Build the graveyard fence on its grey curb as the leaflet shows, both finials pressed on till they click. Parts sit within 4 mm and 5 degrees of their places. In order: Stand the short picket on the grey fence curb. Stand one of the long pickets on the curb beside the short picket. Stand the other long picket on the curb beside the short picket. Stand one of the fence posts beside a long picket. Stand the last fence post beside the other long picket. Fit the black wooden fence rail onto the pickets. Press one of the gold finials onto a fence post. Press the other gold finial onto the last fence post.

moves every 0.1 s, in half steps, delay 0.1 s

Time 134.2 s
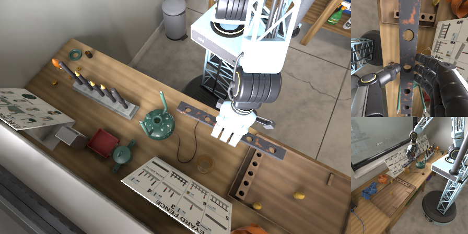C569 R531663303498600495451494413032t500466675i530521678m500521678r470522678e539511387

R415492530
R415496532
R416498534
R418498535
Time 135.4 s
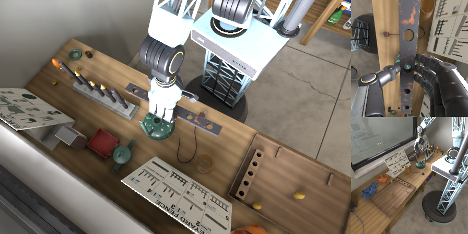C569 R480662324498600495451495413032t500466675i530521678m500521678r470522678e529510394

R416500538m500487496
R414500538
R416498536
R420500537
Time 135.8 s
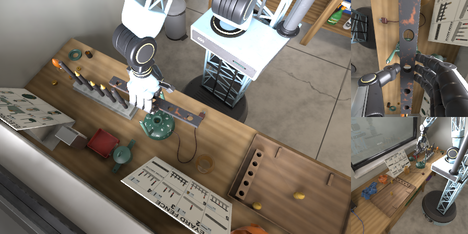C569 R462661332498600495451494413032t500466675i530521678m500521678r470522678e523511393

R420500537
R420500539
R418500537
R418500537
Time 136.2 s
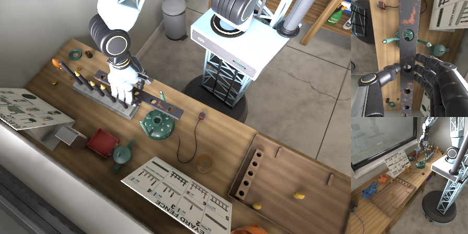C569 R445662340498600495451495413032t500466675i530521678m500521678r470522678e516513392

R418500539
R416500540
R416502540
R418504541
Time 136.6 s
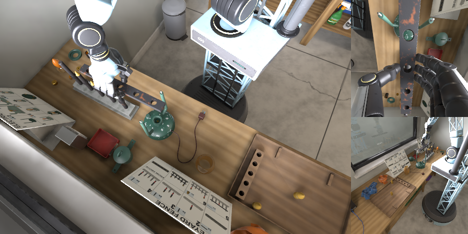C569 R428662348498600495451495413032t500466675i530521678m500521678r470522678e507516391

R422508541
R424508539
R422508539
R422510541
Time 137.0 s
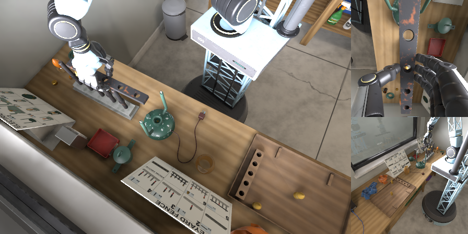C569 R412663357498600495451495413032t500466675i530521678m500521678r470522678e497520390

R419510545
R417510547
R415514550
R417522550
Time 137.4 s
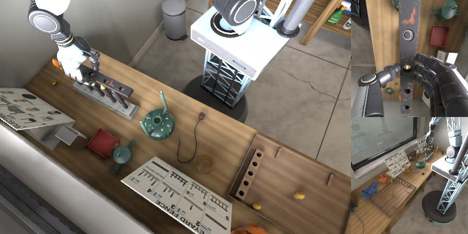C569 R395665366498600495451495413032t500466675i530521678m500521678r470522678e485525391

R434528540
R458530524
R483530510
R496528504
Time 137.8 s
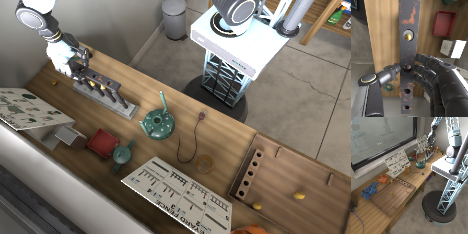C569 R381671375498600495451495413032t500466675i530521678m500521678r470522678e474532392

R500518502
R502506500
hold
hold
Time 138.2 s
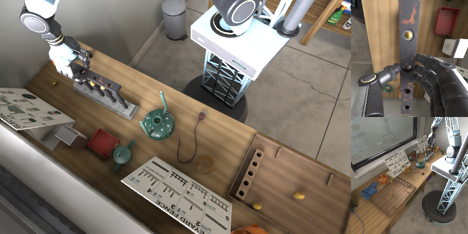C569 R380675375498600495451495413032t500466675i530521678m500521678r470522678e472533392

R500500500
R498502498
R496506496
R497506494
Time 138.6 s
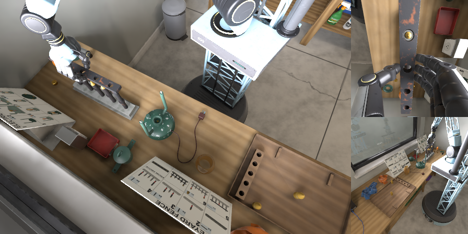C569 R380675375497600495451494413032t500466675i530521678m500521678r470522678e472533392

R500506496
R502506500
R502506502
R500506502
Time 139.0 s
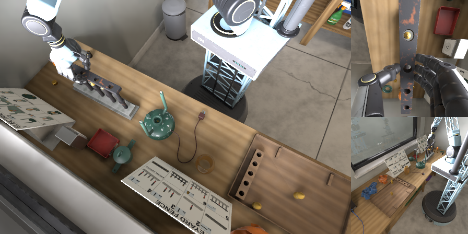C569 R380677375497600495451495413032t500466675i530521678m500521678r470522678e471534391

R500506500
hold
R500504500
R500504500
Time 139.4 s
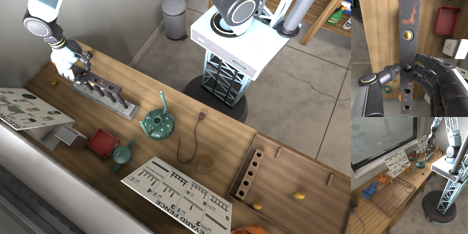C569 R380678375497600495451494413032t500466675i530521678m500521678r470522678e470535391

R500506500
R500504500
R500504500
R502504500
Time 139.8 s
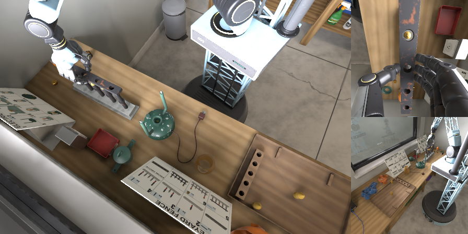C569 R380679375497600495451494413032t500466675i530521678m500521678r470522678e470535391

R500504500
R500504500
hold
R500504502
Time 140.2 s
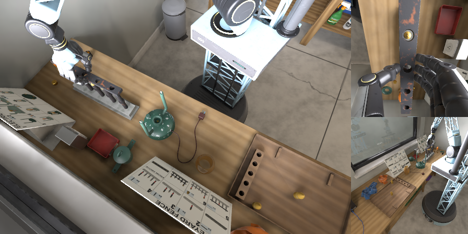C569 R380680374497600495451495413032t500466675i530521678m500521678r470522678e469536391

R500504502
R500506500
R500506498
R500508500
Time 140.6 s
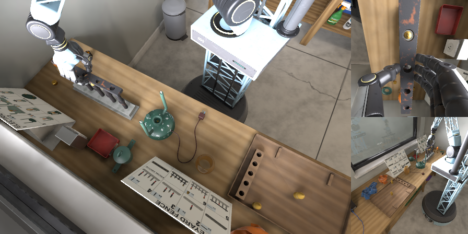C569 R380681375497600495451494413032t500466675i530521678m500521678r470522678e469536391

R500508500
R500510500
R500510500
R500510500
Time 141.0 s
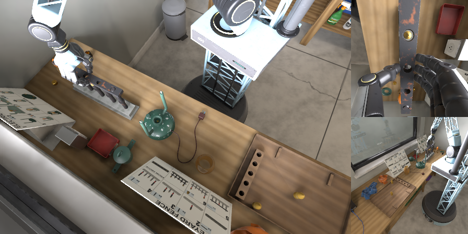C569 R380683374497600495451495413032t500466675i530521678m500521678r470522678e468537391

R500510502i500488496m500486495r500490498
R502512500
R502512500
R500512500
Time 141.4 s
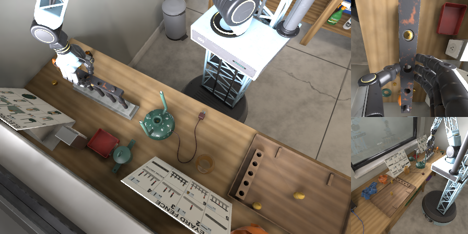C569 R380686375498600495451495413032t500466675i530521678m500521678r470522678e466538391

R500512500
R500512500
R502510500
R502510500
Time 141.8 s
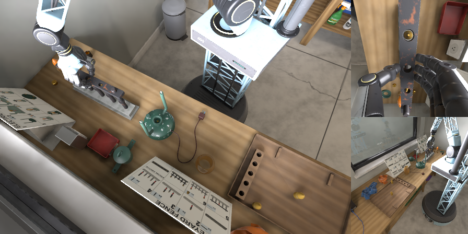C569 R380688375497600495451495413032t500466675i530521678m500521678r470522678e465539390

R500512500
R498512500
R498512500
R500510500
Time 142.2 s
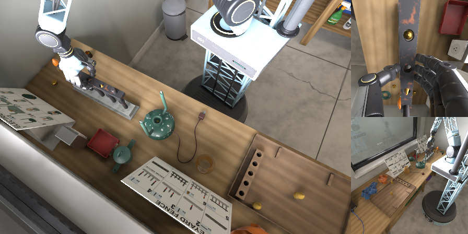C569 R380691375498600495451495413032t500466675i530521678m500521678r470522678e464540390

R502510500
R502510500
R502512500
R500512498
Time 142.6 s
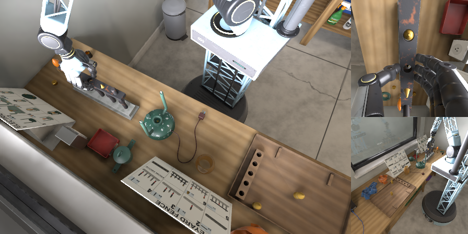C569 R380693375497600495451494413032t500466675i530521678m500521678r470522678e463541390

R500512498
R500510500
R500510500
R500510500
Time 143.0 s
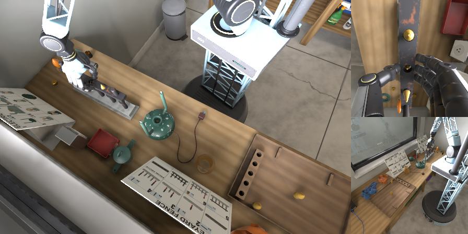C569 R380696375497600495451495413032t500466675i530521678m500521678r470522678e461543390

R500512500
R502512500
R502510500
R502510500
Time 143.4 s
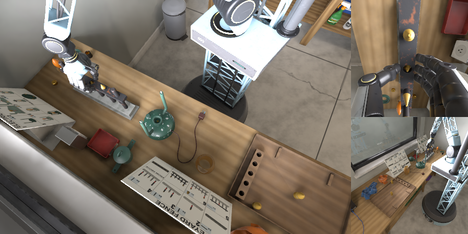C569 R380698374497600495451494413032t500466675i530521678m500521678r470522678e460544390

R500512500r500489496
R500512500
R500510500
R502510500
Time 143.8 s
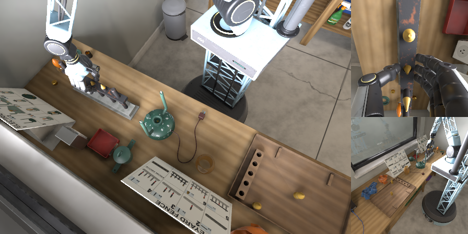C569 R380701374498600495451495413032t500466675i530521678m500521678r470521678e459545389

R502510502e497506492
R500510502
R500510500
R500512498
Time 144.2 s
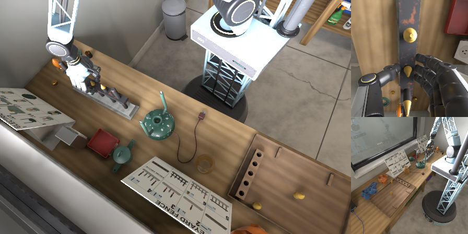C569 R380703375497600495451494413032t500466675i530521678m500521678r470521678e458547388

R500512498
R500510498
R500508500
R500506500
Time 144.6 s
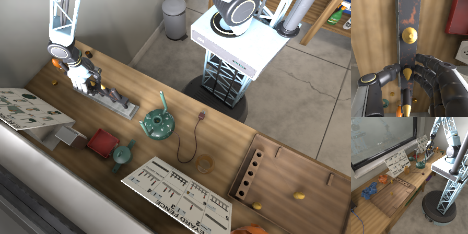C569 R380705374498600495451495413032t500466675i530521678m500521678r470521678e456548388

R500506500
R500504500
R500504500
R500504500
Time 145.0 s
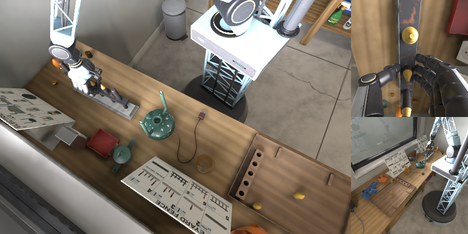C569 R380707374497600495451494413032t500466675i530521678m500521678r470521678e456549388

R500506500
R500508500
R500500500
hold
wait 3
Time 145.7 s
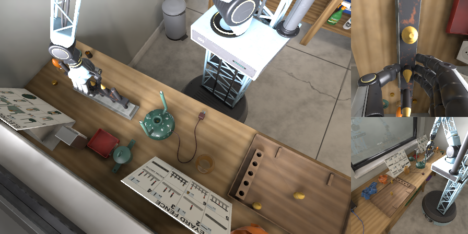C569 R380707374497600495451495413032t500466675i530521678m500521678r470521678e456549388

hold
Rt500512497i500493498m500492497r500494498
Rt500501500i500499500m500499500r500499500
Rt500499500i500501500m500501500r500501500
hold
Rt500500499i500501500m500501500r500501500
Rt500499500i500501500m500501500r500501500
Rt500496500i500505500m500504500r500505500
Rt500491501i500512500m500513500r500512500
Rt500489501i500515500m500515500r500514500
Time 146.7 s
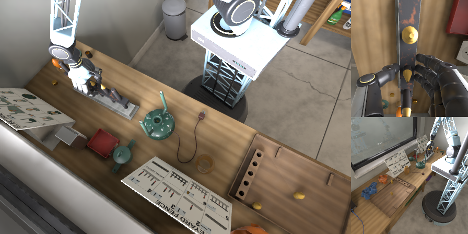C569 R380707374497600495451495413038t500463675i530524678m500524678r470524678e456549388

Rt500493501
Rt500498500m500506500
Rt500501500
R500494500t500502500
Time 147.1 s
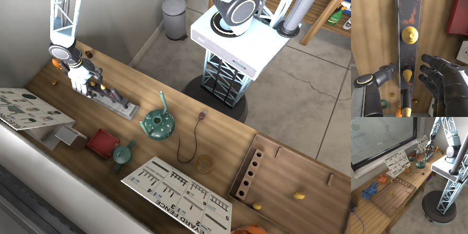C569 R380707374497600495451494413060t500455676i530538678m500538678r470538678e456549388

R500484500t500503500
R500470500t500503500
R500458498t500503500
R500448498
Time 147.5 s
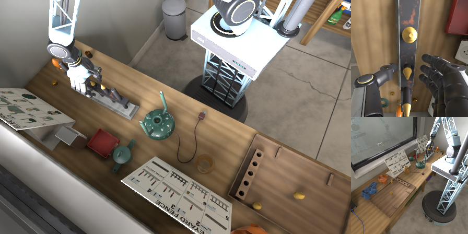C569 R380704374497600495451494413058t500457676i530539678m500538678r470538678e457547388

R500438500t500502500
R498430500
R500430502
R500436502
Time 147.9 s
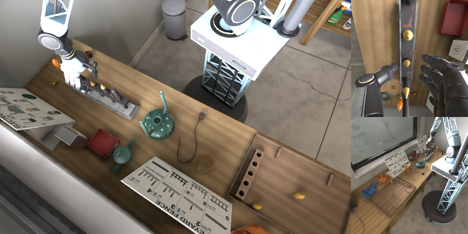C569 R380691374497600495451494413057t500459676i530539678m500538678r470538678e464541390

R500442502
R502452500
R502462500
R502474500
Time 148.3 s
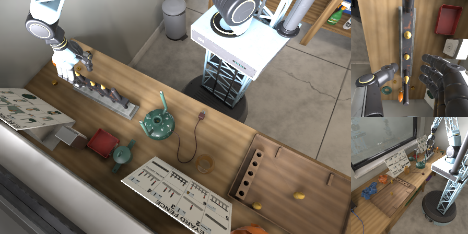C569 R380679375497600495451494413056t500459676i530539678m500538678r470538678e470535391

hold
hold
hold
hold
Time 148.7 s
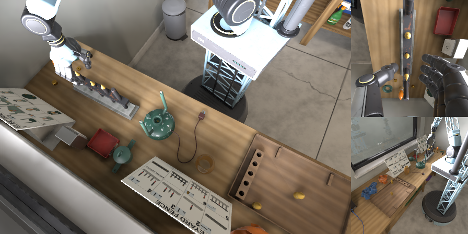C569 R380675375497600495451494413056t500459676i530539678m500538678r470538678e471534392

Rt500498501i500503501m500502501r500504501
Rt500487504i500523503m500513503r500524503
Rt500468505i500546500m500532504r500548500
Rt500456501i500574483m500539501r500565489
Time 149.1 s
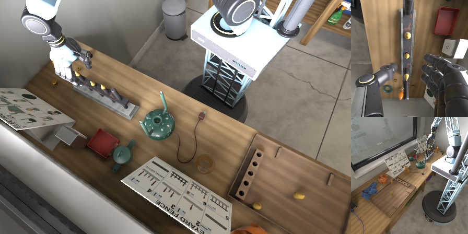C569 R380676375497600495451494413069t500453678i530551681m500545680r470551681e471534392

Rt500460497m500539497r500556482
Rt500475495i500534483r500535483
Rt500487496i500515489m500513497r500516490
Rt500494497i500510492r500513490
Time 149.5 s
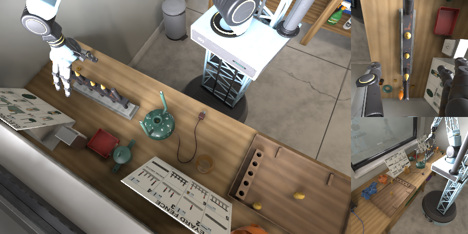C569 R380676375497600495451494413152t500411678i530615664m500588679r470614665e471534392

Rt500497498
R506496497t500502499m500497499
R517490490t500506500m500494500
R534482481t500509500m500491500
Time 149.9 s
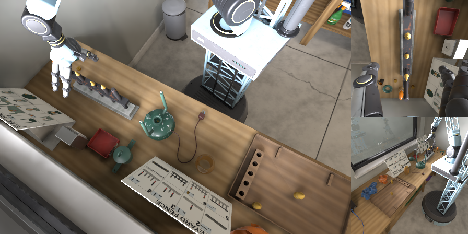C569 R381675374497600495451494413152t500409676i530625657m500588678r470624658e472534392

R549478472t500510500m500490500
R563474466t500510499m500489499
R574470457t500509499m500490499
R581470453t500507499m500490499
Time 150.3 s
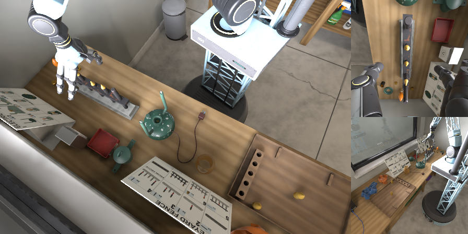C569 R392671368497600495451494413130t500421676i530625657m500575678r470624657e479529391

R583476453t500506500m500490500
R584482456t500506500m500489500
R586484458t500507500m500489500
R588484456t500508500m500488500
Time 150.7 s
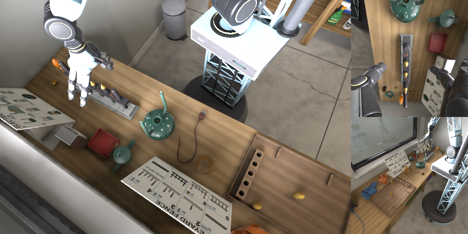C569 R409666358497600495451494413111t500428676i530625657m500563678r470624657e493522390

R587484454t500509500m500488500
R584486456t500509500m500488500
R586486458t500509500m500488500
R588488460t500509500m500488500
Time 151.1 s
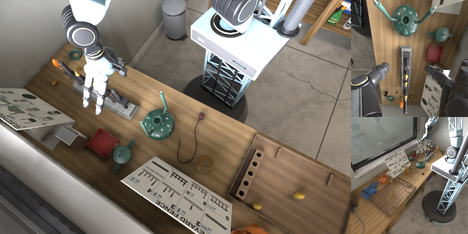C569 R427663348497600495451494413088t500437676i530625657m500549678r470624657e505517391

R586492460t500509500m500490500
R586494460t500509500m500495500
R586494458t500509500m500496500
R588494458t500510500
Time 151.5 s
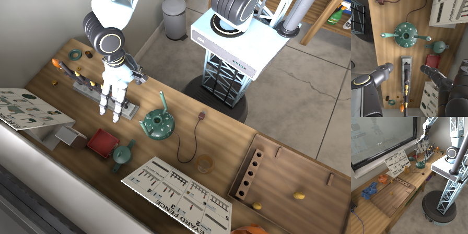C569 R445661340497600495451494413068t500447676i530625657m500538678r470624657e515513392

R588496458t500511500
R586498456t500502500m500497500
R584498456t500508499i500498502m500486497r500496503
R582502457t500502500i500500499m500501500r500501499
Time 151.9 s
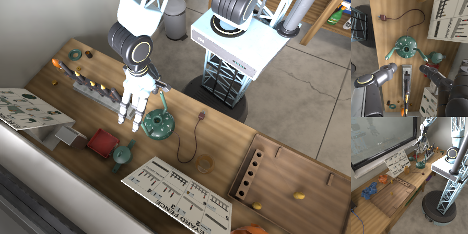C569 R463660330497600495451494413057t500455676i530625657m500536678r470624657e523511394

R586508458t500505500m500503501r500501499
R588510458t500503500
R588510456t500503500i500505496
R588512456i500505496m500501500
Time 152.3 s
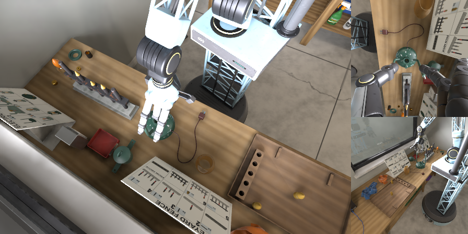C569 R481662321497600495451494413053t500460676i530620661m500536678r470624657e528511393

R588516456
R588518456
R586520458
R586520458
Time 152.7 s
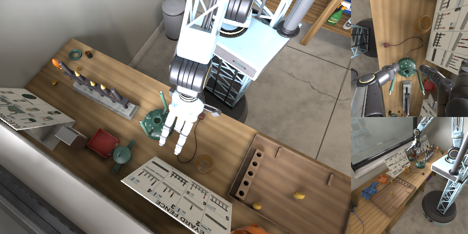C569 R500665312497600496451495413052t500461676i530625657m500536678r470624657e531511389

R584518460e521508466
R584518460
R586518460
R586518458
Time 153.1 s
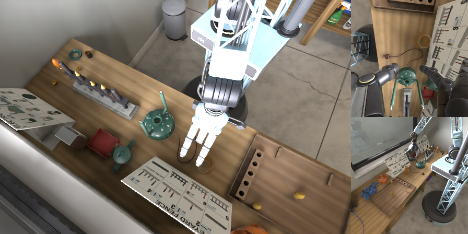C569 R517669303497600496451495413052t500461676i530625657m500536678r470624657e535513381

R584516458
R584516458
R586520458
R589524454
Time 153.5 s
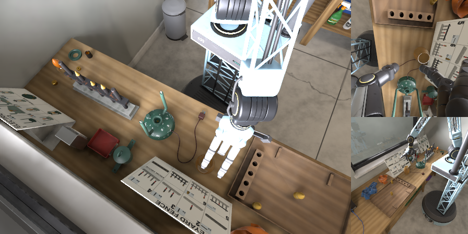C569 R535673294497600496451495413052t500461676i530625657m500536678r470624657e540515373

R589526454
R587526454
R587524454
R588524456
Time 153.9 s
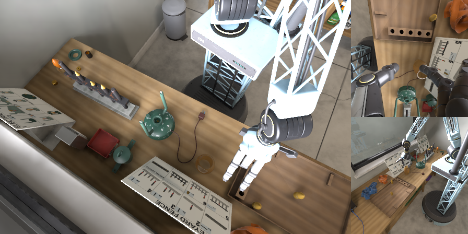C569 R553678284497600496451495413052t500461676i530625657m500536678r470624657e546520362

R588524456
R586526456
R585528454
R582530455
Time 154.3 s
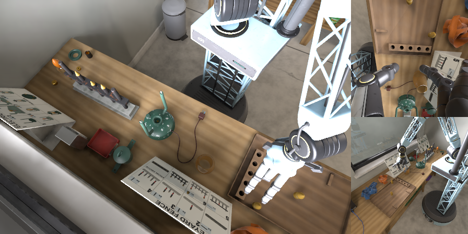C569 R572684274497600496451495413052t500461676i530625657m500536678r470624657e555526352

R582534457
R580536459
R576536459
R572538459
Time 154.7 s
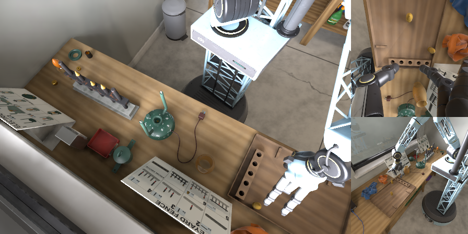C569 R589691265497600496451495413052t500461676i530625657m500536678r470624657e564535342

R572540459
R576546457
R583552453
R581558455
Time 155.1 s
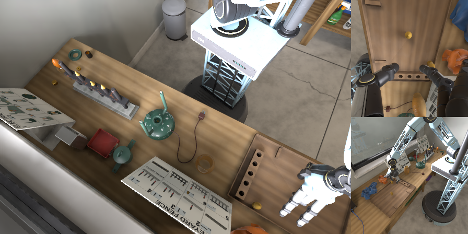C569 R604700255497600496451495413052t500461676i530625657m500536678r470624657e574545333

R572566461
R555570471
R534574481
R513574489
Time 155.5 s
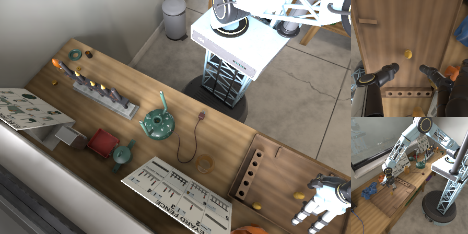C569 R618714247497600496451495413052t500461676i530625657m500536678r470624657e584560324

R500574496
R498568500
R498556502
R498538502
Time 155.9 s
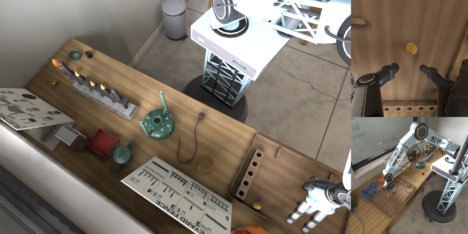C569 R619729246497600496451495413052t500461676i530625657m500536678r470624657e588571318

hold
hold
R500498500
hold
